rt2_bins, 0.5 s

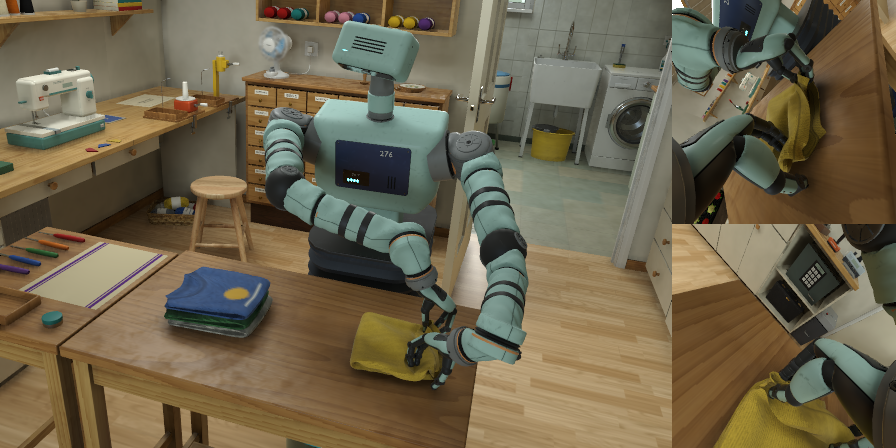R 427 213 23, 0 -15 -99, 3 99 -15, 1, tips 11 28 105, 14 41 105, 4 43 106. L 568 215 20, -1 -27 -96, 68 71 -21, 46, tips 13 -10 104, 18 -68 105, 3 -69 105. Base. Camera 1459 247 689, -89 -22 -40, -26 96 5

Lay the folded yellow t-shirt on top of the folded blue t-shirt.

0 128 128 128 128 128 128 255 128 128 128 128 128 128 128 128 128 127 128 127 128 128 128 110 128 128 128 128 128 128 128 128 128 128 128 128
